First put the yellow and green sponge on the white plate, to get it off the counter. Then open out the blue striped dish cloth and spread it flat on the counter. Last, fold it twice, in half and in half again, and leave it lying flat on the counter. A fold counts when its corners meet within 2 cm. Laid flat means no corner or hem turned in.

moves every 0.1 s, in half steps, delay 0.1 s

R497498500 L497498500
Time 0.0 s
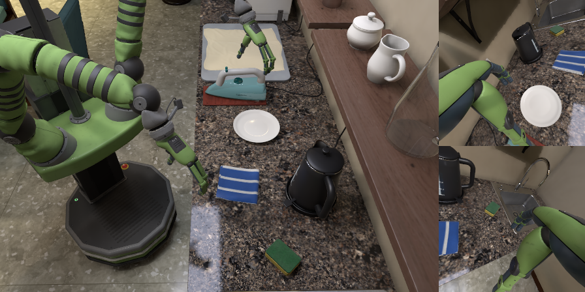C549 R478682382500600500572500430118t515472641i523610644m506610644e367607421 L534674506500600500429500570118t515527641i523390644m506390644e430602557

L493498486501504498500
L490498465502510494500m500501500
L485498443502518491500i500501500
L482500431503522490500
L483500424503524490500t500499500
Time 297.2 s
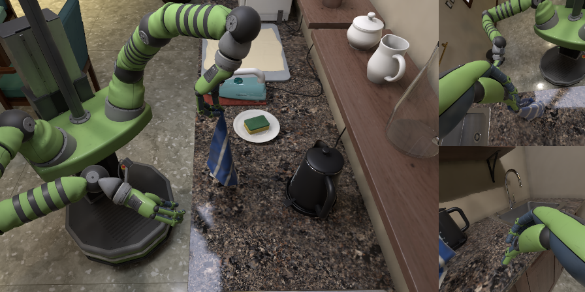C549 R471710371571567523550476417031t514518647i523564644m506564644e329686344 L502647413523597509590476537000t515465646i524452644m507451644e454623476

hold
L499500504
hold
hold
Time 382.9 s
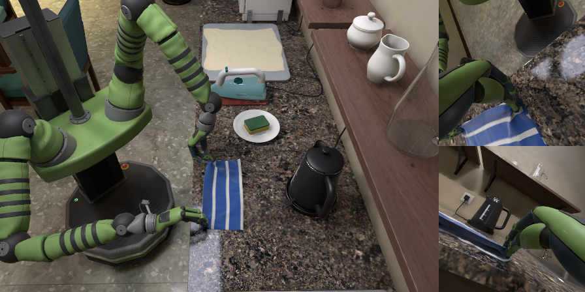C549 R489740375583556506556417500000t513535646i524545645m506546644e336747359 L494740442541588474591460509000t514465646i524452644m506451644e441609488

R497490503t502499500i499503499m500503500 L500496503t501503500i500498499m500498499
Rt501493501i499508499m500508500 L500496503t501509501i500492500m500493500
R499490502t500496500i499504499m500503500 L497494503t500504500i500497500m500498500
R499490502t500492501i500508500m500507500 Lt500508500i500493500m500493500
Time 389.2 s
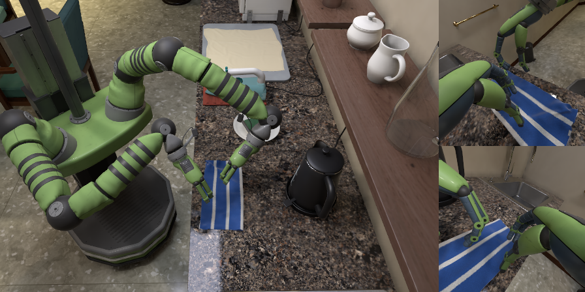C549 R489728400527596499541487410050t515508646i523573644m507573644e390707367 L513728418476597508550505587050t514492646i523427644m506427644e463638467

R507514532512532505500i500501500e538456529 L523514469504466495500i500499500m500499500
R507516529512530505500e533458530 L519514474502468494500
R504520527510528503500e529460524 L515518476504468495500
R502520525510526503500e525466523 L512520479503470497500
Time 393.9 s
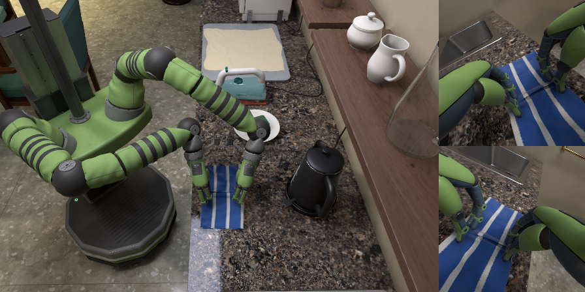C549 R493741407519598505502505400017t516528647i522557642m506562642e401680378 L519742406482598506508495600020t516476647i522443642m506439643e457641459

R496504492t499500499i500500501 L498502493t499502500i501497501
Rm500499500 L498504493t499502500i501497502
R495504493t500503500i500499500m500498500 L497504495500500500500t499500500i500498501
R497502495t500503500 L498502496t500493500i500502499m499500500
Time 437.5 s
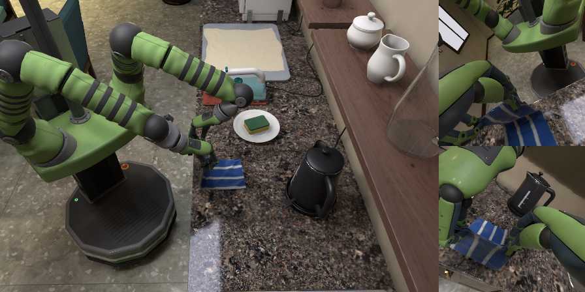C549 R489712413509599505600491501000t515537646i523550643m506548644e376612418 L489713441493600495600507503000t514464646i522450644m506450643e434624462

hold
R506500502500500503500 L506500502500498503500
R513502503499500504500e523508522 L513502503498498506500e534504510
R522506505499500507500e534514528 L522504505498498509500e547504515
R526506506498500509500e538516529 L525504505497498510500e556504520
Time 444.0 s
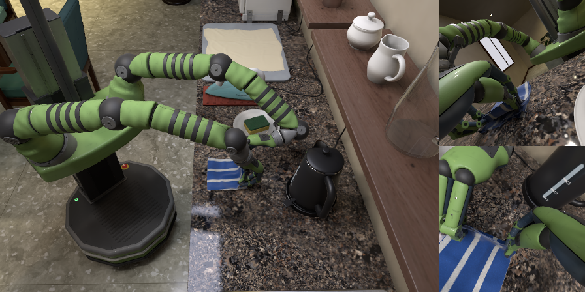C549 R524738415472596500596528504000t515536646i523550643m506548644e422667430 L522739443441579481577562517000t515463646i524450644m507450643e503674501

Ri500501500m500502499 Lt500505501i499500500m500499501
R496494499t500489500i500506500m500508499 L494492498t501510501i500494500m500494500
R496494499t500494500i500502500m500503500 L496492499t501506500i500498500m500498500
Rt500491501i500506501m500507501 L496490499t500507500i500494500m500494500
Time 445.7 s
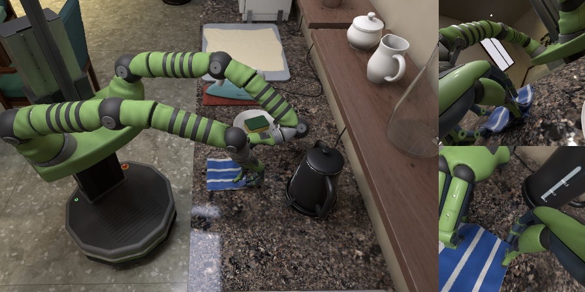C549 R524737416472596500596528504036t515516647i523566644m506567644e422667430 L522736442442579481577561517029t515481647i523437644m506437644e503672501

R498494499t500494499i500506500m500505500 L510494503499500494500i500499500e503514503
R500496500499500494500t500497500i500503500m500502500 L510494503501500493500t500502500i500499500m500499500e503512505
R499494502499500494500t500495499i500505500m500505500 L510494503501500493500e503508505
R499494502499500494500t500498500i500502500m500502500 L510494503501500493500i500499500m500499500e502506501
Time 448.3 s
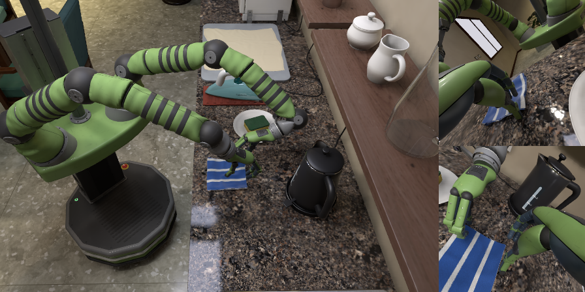C549 R518723413495600505600505501056t515506646i523576644m507577644e407637427 L526738443463591481590540517034t515484647i523435644m506435644e499659501

R459478477504502483500 L492500501
R458482476506502484500 L490500502
R458486476504502485500 L490500502
R459490474504504485500
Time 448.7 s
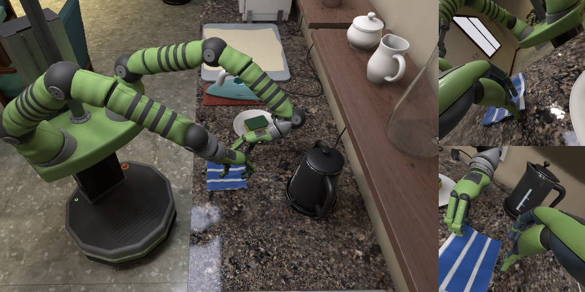C549 R513719410505600508600496499056t515506646i523576644m507577644e399629421 L526739443465592481591538517034t515484647i523435644m506435644e498658500

R462492477503504487500 L492498501
R465494479505502488500 L492498501
R473496486
hold
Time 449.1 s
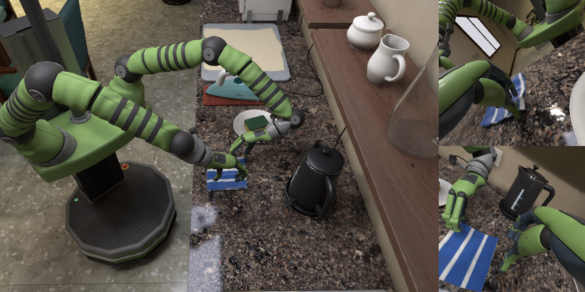C549 R508718406512599509599488497056t515506646i523576644m507577644e391625414 L525739444465592481591538517034t515484647i523435644m506435644e497657501

R493498496501500498500
hold
R497498500
hold
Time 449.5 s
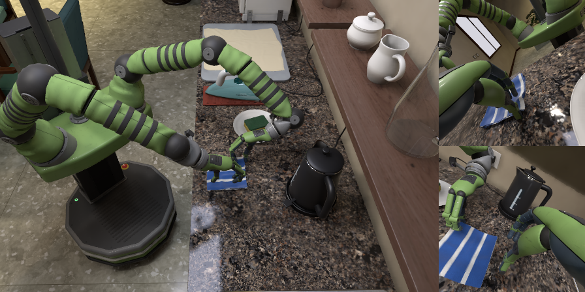C549 R506718405514598511599487497056t515506646i523576644m507577644e389624411 L524739444465592481591538517034t515484647i523435644m506435644e497656501

Li500499500m500499500
L497496500500500503500
L498494499501500506500t500501500i500499500m500498500
L498492499500500510500i500499500m500499500
L496490499501500511500t500502500i500498500m500499500
L496490499500500513500i500499500m500499500
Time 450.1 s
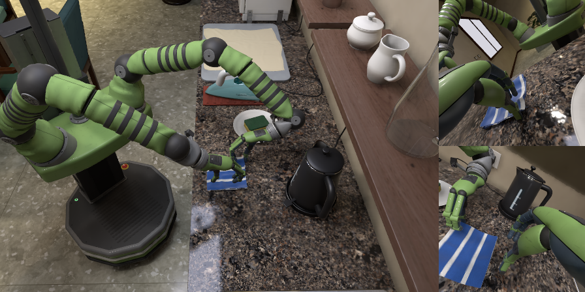C549 R506718405514598511599487497056t515506646i523576644m507577644e389624411 L524738444462590481589541517037t515485646i523433644m506433644e498658500

L496490499500500513500t500502500i500498500m500498500
L496490499500500513500
L496490499500500513500t500502500i500498500m500498500
L496490499500500513500
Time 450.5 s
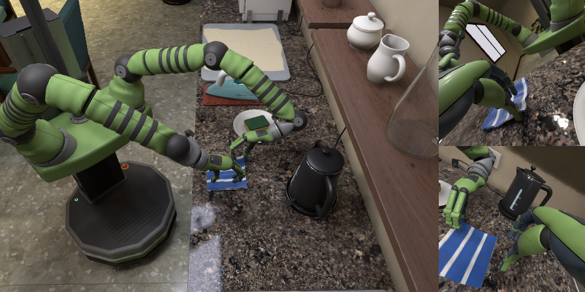C549 R506718405514598511599487497056t515506646i523576644m507577644e389624411 L524737443456588481586547517041t515487646i523431644m506431644e499661500

L497490500500500513500t500502500i500498500m500498500
L497488500501500514500i500499500
L497488500500500516500t500502500i500498500m500498500
L496488499500500516500i500499500e510534503
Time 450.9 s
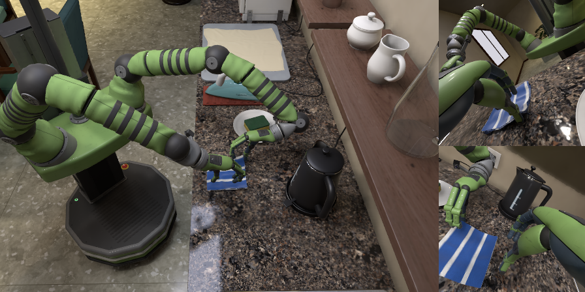C549 R506718405514598511599487497056t515506646i523576644m507577644e389624411 L523735443449584481583554517045t514489646i523429644m506429644e500665499

L494490501500500513500t501503500i500498500m500498500e514532511
L492488501498500512500i500498500e515530520
L492490501500500510500t500503500i500497500m500497500e512528523
L489488501500500510500e512524523
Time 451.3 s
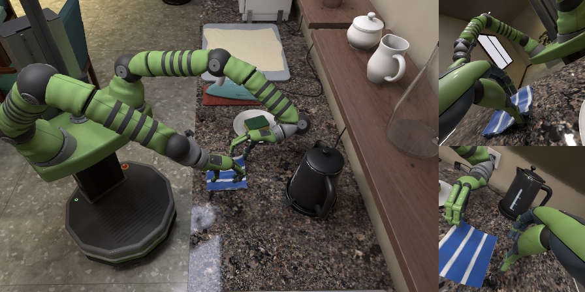C549 R506718405514598511599487497056t515506646i523576644m507577644e389624411 L523734443443580481578560517050t515492646i523427644m507427644e502669501

L490488500e509518518
Le505512509
L494496501500500503500
hold
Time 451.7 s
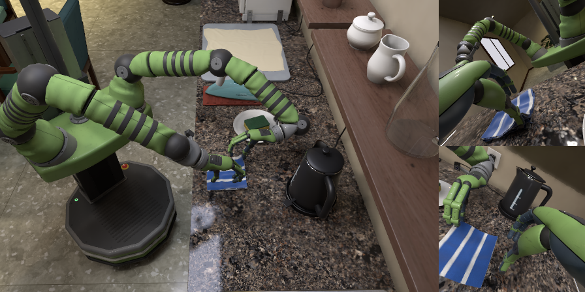C549 R506718405514598511599487497056t515506646i523576644m507577644e389624411 L521732443440578481576563517053t515493646i523425644m507425644e503671504

hold
hold
L494496501
L493494499
L492492501
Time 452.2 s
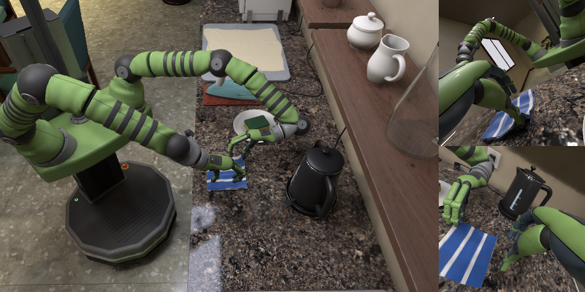C549 R506718405514598511599487497056t515506646i523576644m507577644e389624411 L521732443440577481576563517053t515493646i523425644m507425644e503672504

L492492501
L489492501
L489494501
L486494501
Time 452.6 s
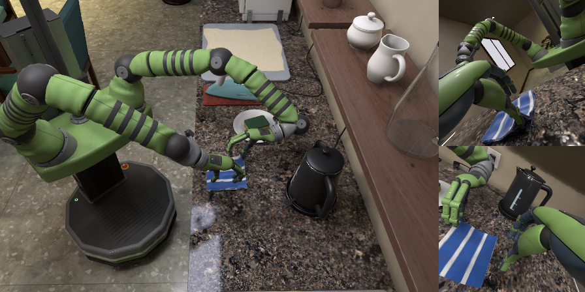C549 R506718405514598511599487497056t515506646i523576644m507577644e389624411 L520731443440577481576563517053t515493646i523425644m507425644e503670505

L486496501
L485496503
L485498503
L485498503
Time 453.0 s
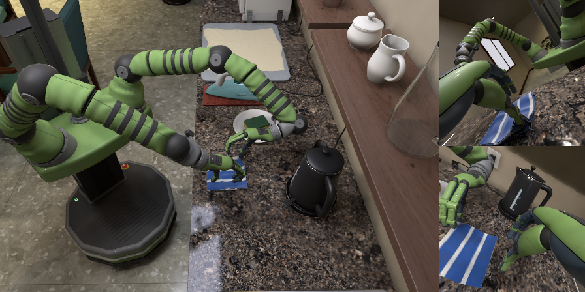C549 R506718405514598511599487497056t515506646i523576644m507577644e389624411 L519731444440577481576563517053t515493646i523425644m507425644e503668506

L486498501
L487500503
L490500502
L490504502
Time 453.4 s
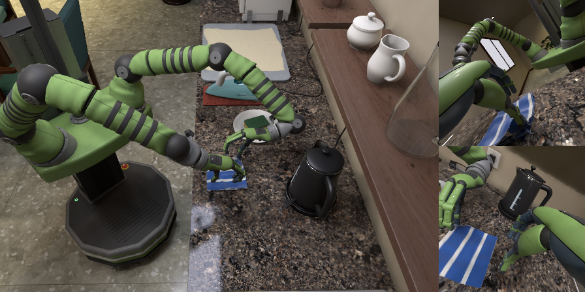C549 R506718405514598511599487497056t515506646i523576644m507577644e389624411 L517731444440577481576563517053t515493646i523425644m507425644e503666507

L493506502
L493510502
L493510502
L494510501
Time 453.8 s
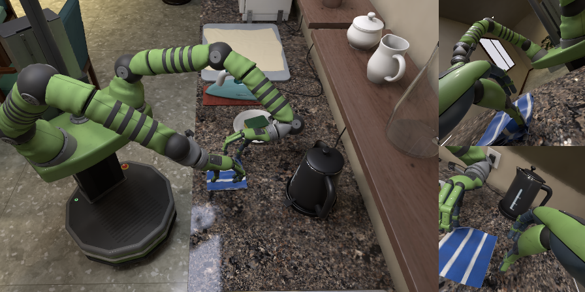C549 R506718405514598511599487497056t515506646i523576644m507577644e389624411 L516732444440577481576563517053t515493646i523425644m507425644e503666507

L496508502
L497506500
L497506500
L497506500
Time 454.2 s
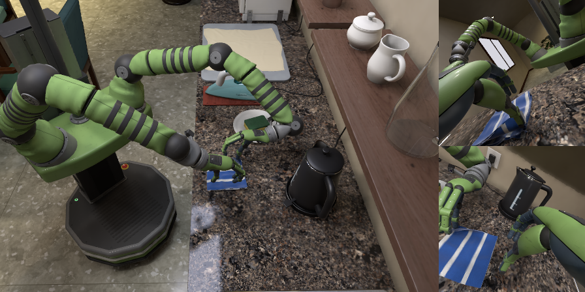C549 R506718405514598511599487497056t515506646i523576644m507577644e389624411 L516734445440577481576563517053t515493646i523425644m507425644e503667507

L497506503
hold
hold
L497498500t500500499
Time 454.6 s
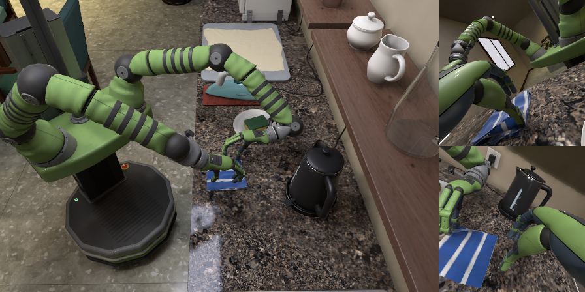C549 R506718405514598511599487497056t515506646i523576644m507577644e389624411 L516735445440577481576563517053t515493646i523425644m507425644e503668507

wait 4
L497498500
L500498500
L502500501
L504500501
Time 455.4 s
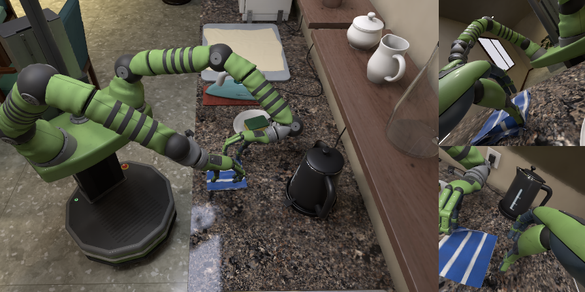C549 R506718405514598511599487497056t515506646i523576644m507577644e389624411 L516735445440577481576563517052t515492646i523425644m507425644e503668507

L504500501
L504500501
L504500501
L506500502
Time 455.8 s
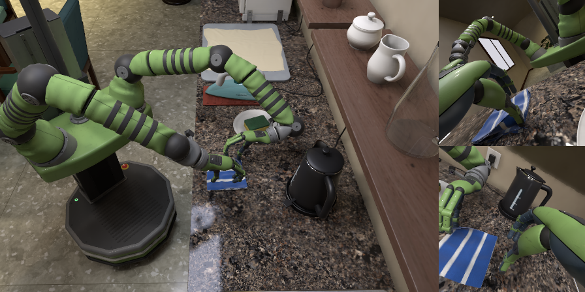C549 R506718405514598511599487497056t515506646i523576644m507577644e389624411 L517736445440577481576563517052t515492646i523425644m507425644e503669506

L507500501
L507500501
L507500501
L507498501500500497500
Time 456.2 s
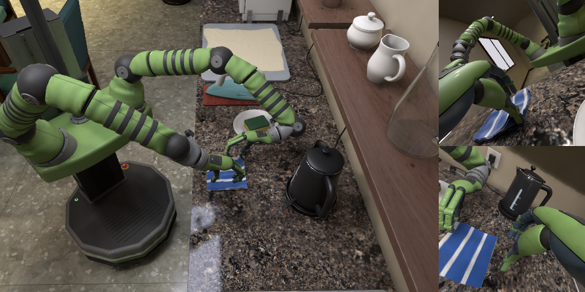C549 R506718405514598511599487497056t515506646i523576644m507577644e389624411 L519736445440577481576563517052t515492646i523425644m507425644e503670506

L509498502t500502500
L506498502
L506498502501500496500
L506498502
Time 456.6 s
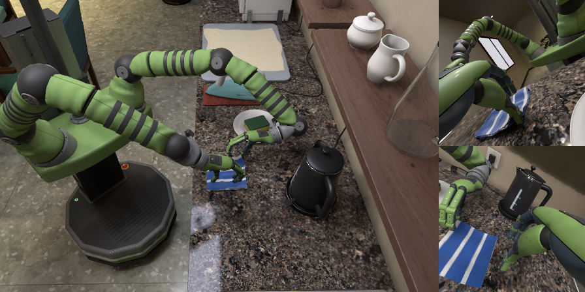C549 R506718405514598511599487497056t515506646i523576644m507577644e389624411 L520736445440578481576562517053t515493646i523425644m507425644e504672505

L506496502499500494500
L506498502
L504498501
L506498499500500497500
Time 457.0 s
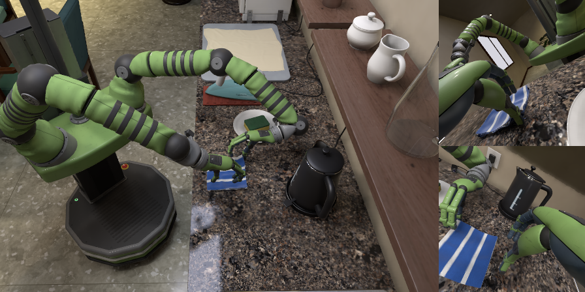C549 R506718405514598511599487497056t515506646i523576644m507577644e389624411 L522736446442579481578561517054t515494646i523425644m507425644e504671505

L504496501
L504494501
L502494501500500497500
L502494501
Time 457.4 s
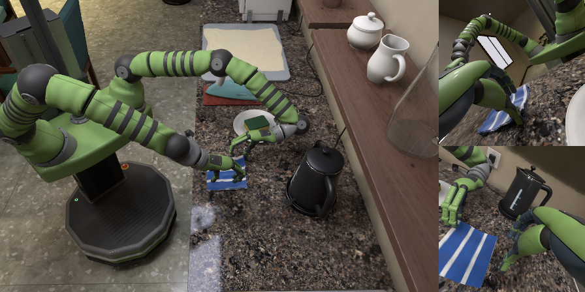C549 R506718405514598511599487497056t515506646i523576644m507577644e389624411 L523736446443580481578560517054t515494646i523425644m507425644e504672505

hold
hold
hold
hold
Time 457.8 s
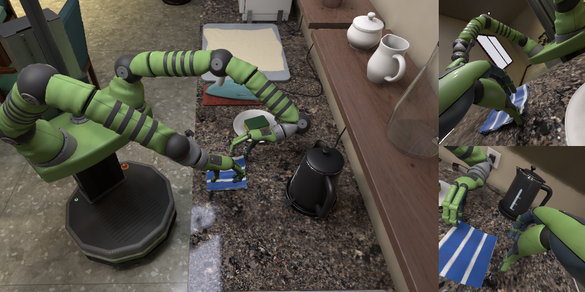C549 R506718405514598511599487497056t515506646i523576644m507577644e389624411 L524736446444580481579559517054t515494646i523425644m507425644e504672505

L500498500501500498500
L503498500
L506498499501500496500
L506500499
L505498497499500494500
L505498497
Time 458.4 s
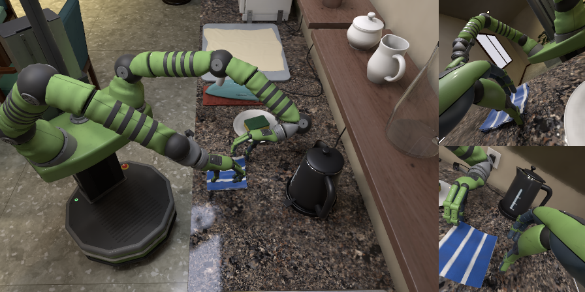C549 R506718405514598511599487497056t515506646i523576644m507577644e389624411 L525736446445581481580558517054t515494646i523425644m507425644e504672504

L505496494499500494500
L504496495
L504496495501500496500
L503496497
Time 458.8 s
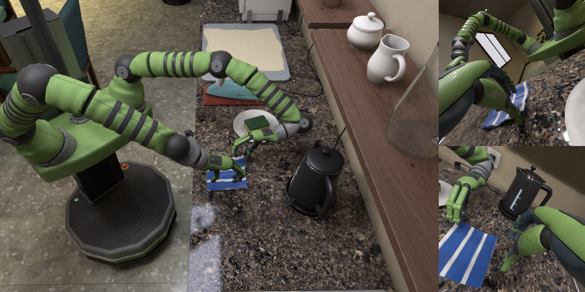C549 R506718405514598511599487497056t515506646i523576644m507577644e389624411 L526736445447582481581556517054t515494646i523425644m507425644e503673503

L501496498500498497500
hold
hold
hold
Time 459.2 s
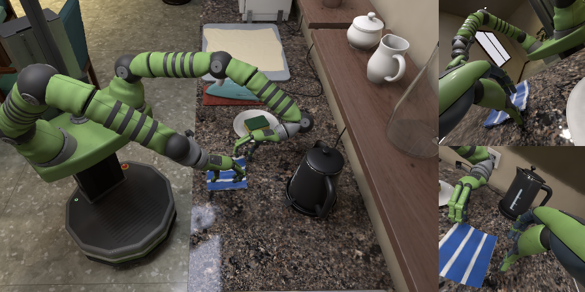C549 R506718405514598511599487497056t515506646i523576644m507577644e389624411 L527736445448583481582555517054t515494646i523425644m507425644e503673503

hold
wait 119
L494492501501502493500m500501500e494484492
L492488501500500487500t500496500i500503499m500502499e489462494
L489482501500500482500t500498500i500502500m500502500e483442496
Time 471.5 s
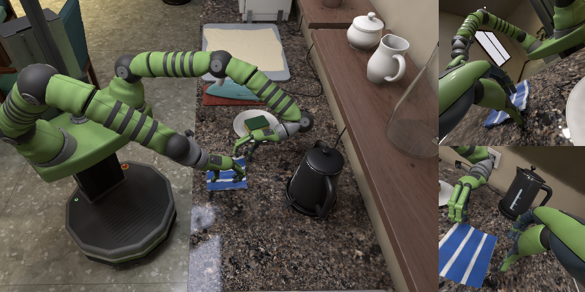C549 R506718405514599511599487497056t515506646i523576644m507577644e389624411 L527736445449584481582554517053t515494646i523425644m507425644e503672503

L485482503501500480500t500497501i500502500e479434501
L485484503501500477500t500493501i500505499m500504499e477432499
L485486503501500477500t500499500i500501500m499500500e474432500
L485488503503500477500t500497500i500502500m500501500e471434491
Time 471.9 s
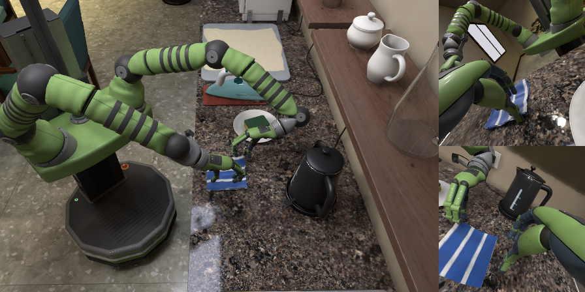C549 R506718405514598511599487497056t515506646i523576644m507577644e389624411 L526734445459589481588545517043t515488647i523430643m506429643e500662503

L486492501508502475500t500501500i500500501m500501501e467438480
L484494500510502475500t500498500i500501500m500501500e460440473
L484496500512502473500t500499500i500501500m500502500e457442467
L484496500512500473500i500501500e456442466
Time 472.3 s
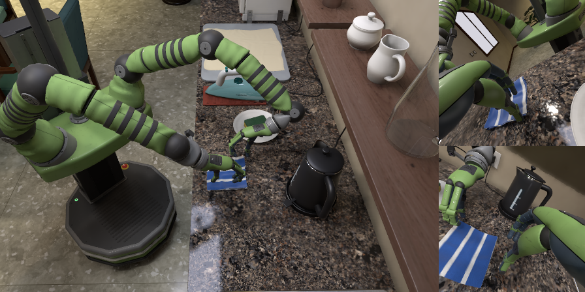C549 R506718405514598511599487497056t515506646i523576644m507577644e389624411 L525733445471594484593532518042t515487647i523430644m506429644e495651501

L483498499513500472500t500495500i500504499m500502499e452444463
L483500499513500472500t500499500i500501500m500501500e451448462
L483502496513502472500t500496501i500503500m500502500e448452460
L484502497513502472500t500501500i500500501e446456458
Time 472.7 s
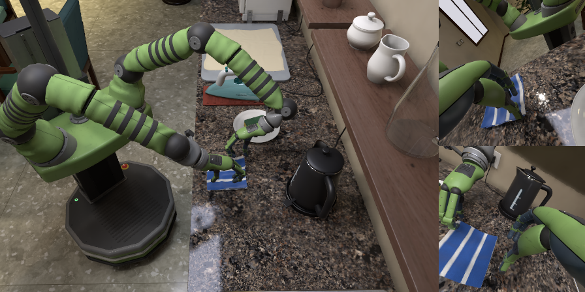C549 R506718405514599511599487497056t515506646i523576644m507577644e389624411 L523734445485598491597517520037t515484647i523433643m506431643e487641496

L484502497513502472500t500498500m500499500e446458455
L486502499514500473500t500494500i500503499m500501499e445462457
L486504499513500472500t500501500i500501500m500501500e443464456
L487504497513500472500t500497500i500504499m500503500e442468457
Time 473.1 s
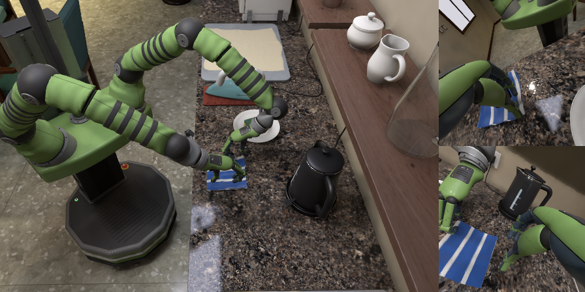C549 R506718405514598511599487497056t515506646i523576644m507577644e389624411 L522735445500600498598501520032t515480647i523435643m506432643e479634490

L487504497509500471500t500504500i500499501m500502501e441468459
L487504497507500472500t500502499e441472459
L487506500507498472500e442474460
L488508498506498474500e445480463
